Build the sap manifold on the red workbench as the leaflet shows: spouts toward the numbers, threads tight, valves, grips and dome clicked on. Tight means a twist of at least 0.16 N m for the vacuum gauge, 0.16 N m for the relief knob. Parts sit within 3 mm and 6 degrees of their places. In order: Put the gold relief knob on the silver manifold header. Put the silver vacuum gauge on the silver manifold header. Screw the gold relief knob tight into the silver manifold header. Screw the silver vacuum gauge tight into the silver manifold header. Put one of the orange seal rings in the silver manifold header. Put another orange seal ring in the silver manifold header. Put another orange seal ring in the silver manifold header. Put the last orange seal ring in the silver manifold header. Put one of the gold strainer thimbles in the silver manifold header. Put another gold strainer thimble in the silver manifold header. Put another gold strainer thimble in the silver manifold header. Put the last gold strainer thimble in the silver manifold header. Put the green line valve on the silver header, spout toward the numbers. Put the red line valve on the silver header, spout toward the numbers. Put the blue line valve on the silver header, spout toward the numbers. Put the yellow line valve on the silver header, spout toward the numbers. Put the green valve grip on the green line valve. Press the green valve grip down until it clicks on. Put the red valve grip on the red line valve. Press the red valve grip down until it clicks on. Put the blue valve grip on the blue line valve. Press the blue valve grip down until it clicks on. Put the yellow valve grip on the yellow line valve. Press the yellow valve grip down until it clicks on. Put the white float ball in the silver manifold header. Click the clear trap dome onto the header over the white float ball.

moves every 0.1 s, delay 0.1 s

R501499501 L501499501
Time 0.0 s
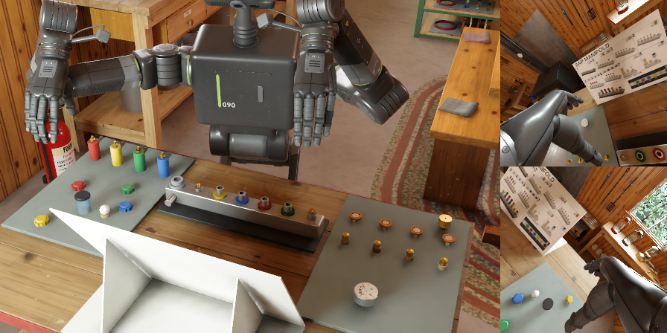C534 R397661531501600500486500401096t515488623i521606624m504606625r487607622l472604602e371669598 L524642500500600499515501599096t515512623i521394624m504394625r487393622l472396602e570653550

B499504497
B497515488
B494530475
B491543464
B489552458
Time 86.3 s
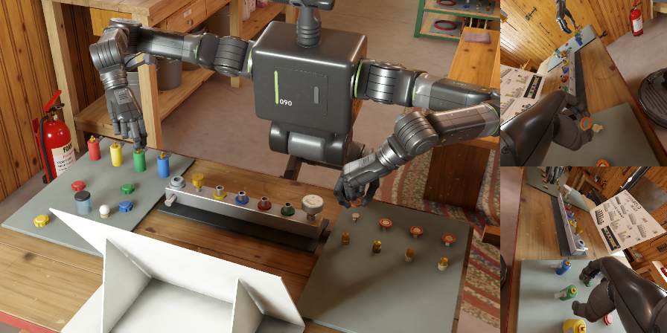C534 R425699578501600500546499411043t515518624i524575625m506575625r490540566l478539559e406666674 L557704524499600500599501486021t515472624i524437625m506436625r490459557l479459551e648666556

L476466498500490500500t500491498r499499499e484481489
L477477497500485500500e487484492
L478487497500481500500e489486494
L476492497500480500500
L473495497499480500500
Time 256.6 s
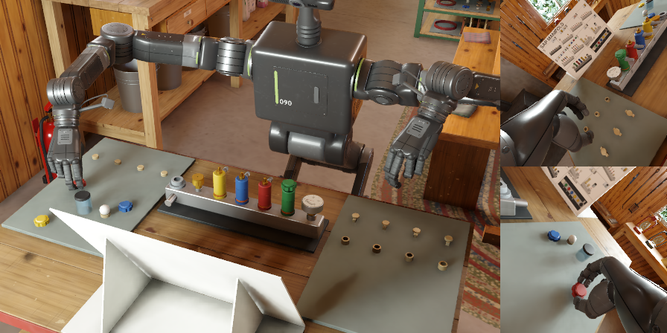C534 R391714557501600500507500400025t515526624i525566625m507565625r490540561l479541555e404664657 L578682513500600499571501570029t515475624i523432625m506431625r490460566l478461560e657661569

R540469490e502485494
R549474488500499500500r500501497l500500498e502488490
R554479486e503486488
R554482485500498500500e504483485
R554483485r500501499l500501498
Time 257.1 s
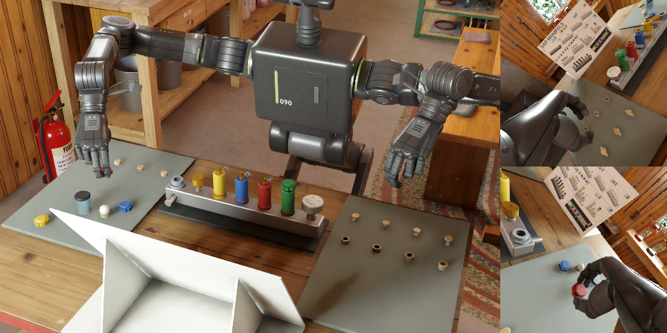C534 R415702550501600500509500400025t515526624i525566625m507565625r490541557l478541552e406656652 L578682513500600499571501570029t515475624i523432625m506431625r490460566l478461560e657661569

R554483485
R555484486500499500500
R555485486r500501499
R555484485e513478470
R555484485500499499500e516475470
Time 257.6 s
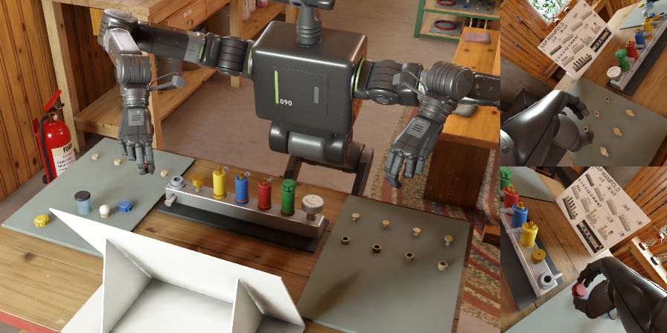C534 R440695543500600500510500401025t515526624i525566625m507565625r490542556l478542551e409650642 L578682513500600499571501570029t515475624i523432625m506431625r490460566l478461560e657661569

R554482485
R553483485
R554483485499499500500
R554483486499498500500e527478467
R554483486e530477469
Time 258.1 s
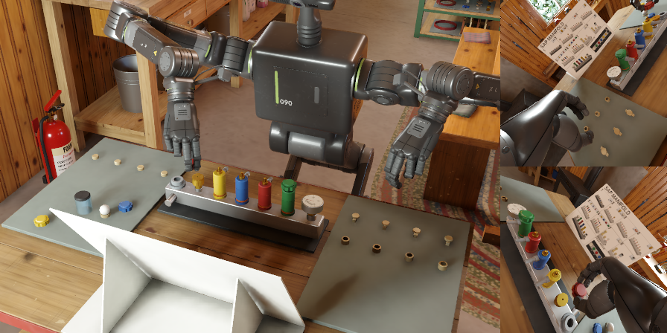C534 R467687535500600500512500401025t515526624i525566625m507565625r490542556l478542551e418638626 L578682513500600499571501570029t515475624i523432625m506431625r490460566l478461560e657661569

R554483486e533478469
R554484486500499499500e535483468
R553484486e536485470
R550491487500498500500e535489472
R544500489
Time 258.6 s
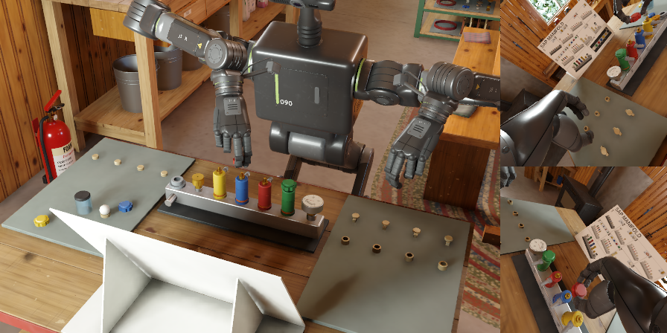C534 R494679527501600500514500401025t515526624i525566625m507565625r490542556l478542551e435628611 L579682513500600499571501570029t515475624i523432625m506431625r490460566l478461560e657661569

R532509493
R517514497
R505514500
R500511501
R500506501
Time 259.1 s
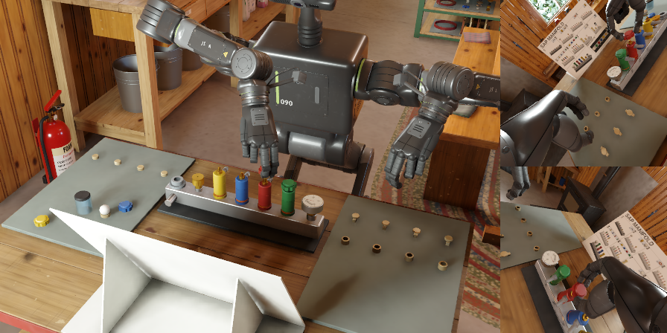C534 R506685524500600500515500401025t515526624i525566625m507565625r490542556l478542551e444628602 L578682513499600499571501570029t515475624i523432625m506431625r490460566l478461560e657661569

R500504501
Rt503522493
hold
hold
hold
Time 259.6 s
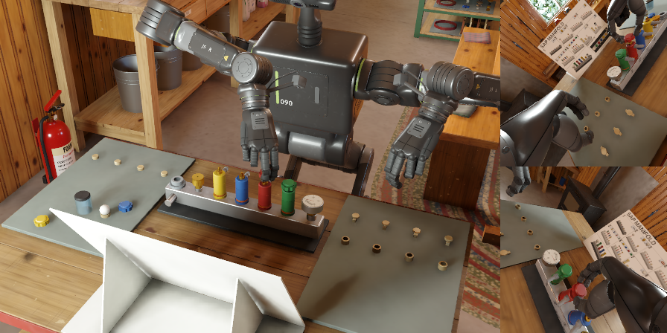C534 R506686524500600500515500401024t516526624i525566625m507565625r490542556l478542551e444629602 L579682513499600499571501570029t515475624i523432625m506431625r490460566l478461560e657661569

hold
R499499502
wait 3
R498499501
R497500502
R497502502
R498503502
R499504501
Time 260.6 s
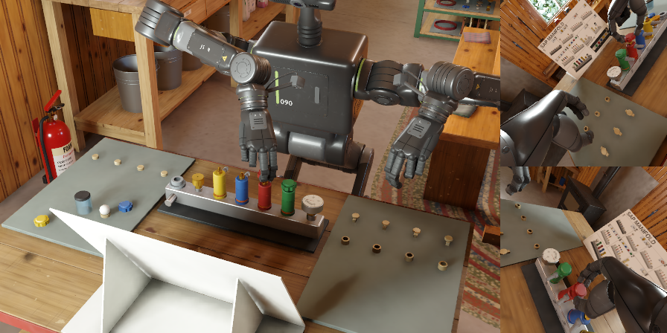C534 R505687524500600500515500401024t516526624i525566625m507565625r490542556l478542551e443629602 L578682513499600499571501570029t515475624i523432625m506431625r490460566l478461560e657661569

R500504501
R500503501
hold
hold
hold
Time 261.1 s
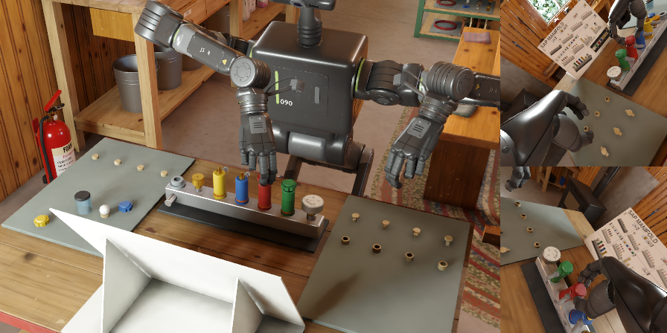C534 R505689524500600500515500401024t516526624i525566625m507565625r490542556l478542551e443630601 L578682513499600499571501570029t515475624i523432625m506431625r490460566l478461560e657661569

Rt501511497i499494498m499495498
Rt500501500i500499500m500499500
Rt500499500i500501500m500501500
Rt500499500i500502500m500502500
Rt500499500i500502500m500502500
Rt500498500i500503500m500503500
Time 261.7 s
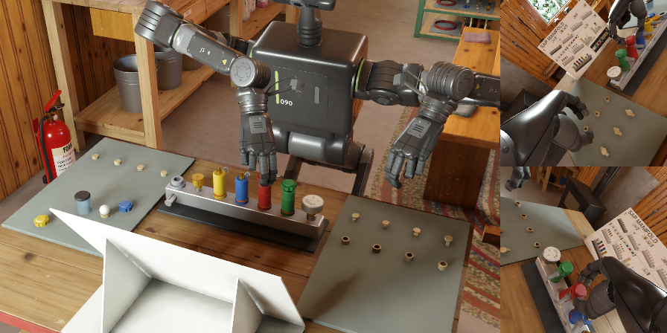C534 R505689524500600500515500401029t516524624i525569625m506567625r490542556l478542551e443630601 L578682513499600499571501570029t515475624i523432625m506431625r490460566l478461560e657661569

Rt500492500i500508500m500509500r500500503l500499503
Rt500494500i499507500r500499504
Rr500497504l501498506
Rr500498505l500499504
Rr500499505l500500503
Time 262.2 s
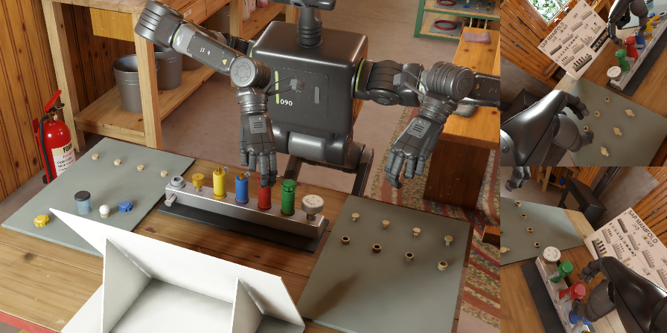C534 R505689524500600500515500401044t515517624i524576626m506576625r490540561l478539556e443630601 L578682513499600499571501570029t515475624i523432625m506431625r490460566l478461560e657661569

Rl500500502
hold
Rr500500502l501500501
R499497502l501500501
R499495502
R500492501e503495502
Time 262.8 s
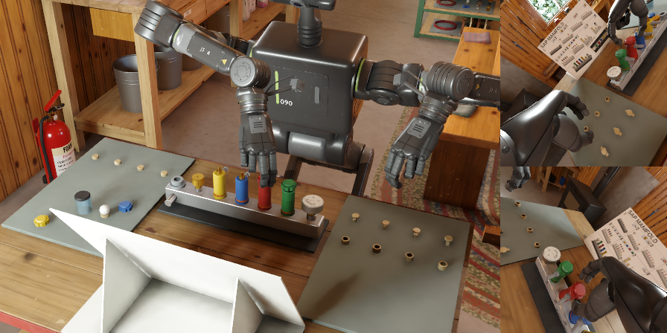C534 R505688524500600500515500401044t515517624i524576626m506576625r490540566l479539559e443629602 L578682513499600499571501570029t515475624i523432625m506431625r490460566l478461560e657661569

R500490499l500500501
R501491496
R501493491
R502497487
R502499485
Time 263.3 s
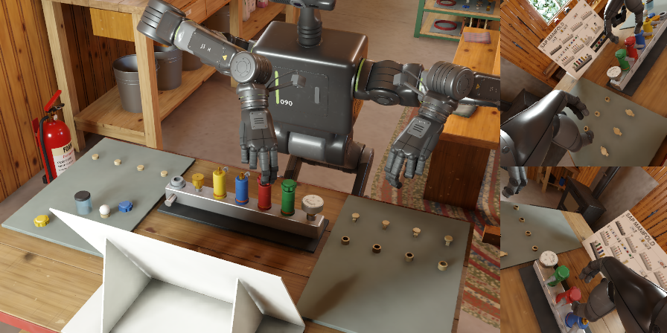C534 R505685522500600500515500401044t515517624i524576626m506576625r490540566l479539560e444628601 L578682513499600499571501570029t515475624i523432625m506431625r490460566l478461560e657661569

R502501488
R501502493
R500502498
R500502500
R500502501
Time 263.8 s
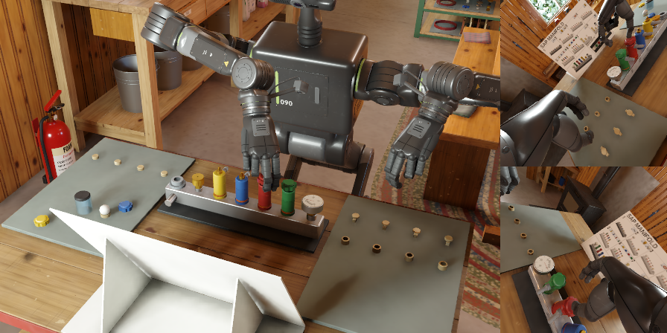C534 R506686517500600500515500401044t515517624i524576626m506576625r490540566l479539560e447631598 L578682513499600499571501570029t515475624i523432625m506431625r490460566l478461560e657661569

R500502501
R499503501t499500500
R499503501
R499503502
hold
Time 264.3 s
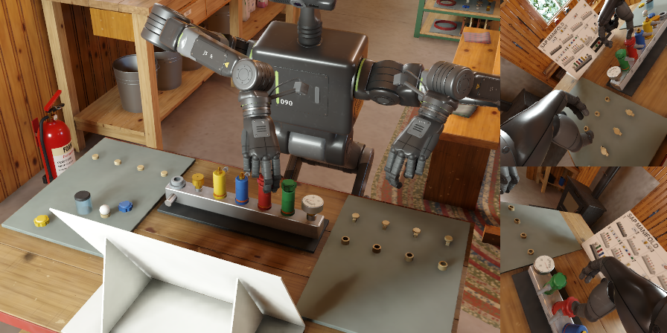C534 R506687517501600500515500401044t515517624i524576626m506576625r490540566l479539560e447631597 L579682513499600499571501570029t515475624i523432625m506431625r490460566l478461560e657661569

Rt500501501
R499503501t500500501
hold
R499502501t500499500i500501500m500501500
R499493502
R495484503
R481479506499501500500e490492513
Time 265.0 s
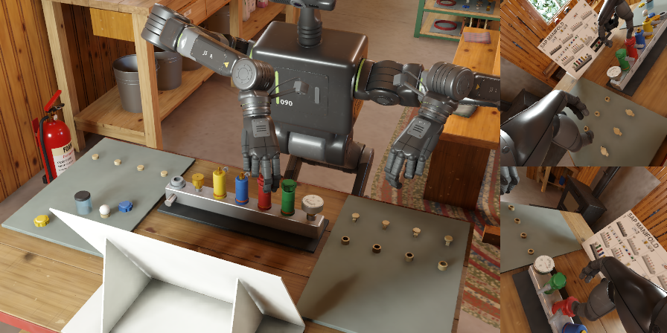C534 R506686517501600500515500401045t515517625i524577626m506577625r490540566l479539560e447631597 L578682513499600500571501570029t515475624i523432625m506431625r490460566l478461560e657661569

R464484510499502500500e479495520
R451496513499502500500e469502524
R445509513500502500500e465511523
R443515513500502500500e465515524
R443517513500502500500e466517526
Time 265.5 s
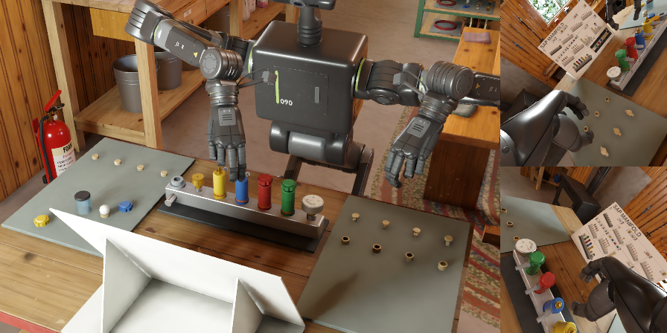C534 R483684522500600499511499401046t515517624i524577626m506577625r490540566l479539560e432633609 L578682513499600499571501570029t515475624i523432625m506431625r490460566l478461560e657661569

R443516514500502500500e468518527
R443515515500502500500e471517528
R442516515e473519528
R442517515501502500500e476520527
R442517514500502500500e479520526
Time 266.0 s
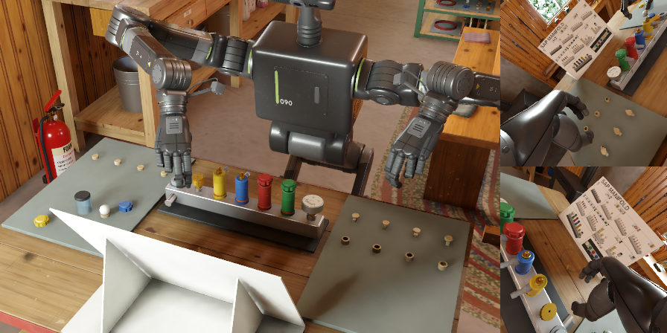C534 R457692528501600499509499400046t515517624i524577626m506577625r490540566l479539560e420640621 L578682513499600499571501570029t515475624i523432625m506431625r490460566l478461560e657661569

R443517514500502500500e481520527
R443516515500502500500e483520527
R445516514500502500500e486519524
R454521512500502500500e490516517
R467526509
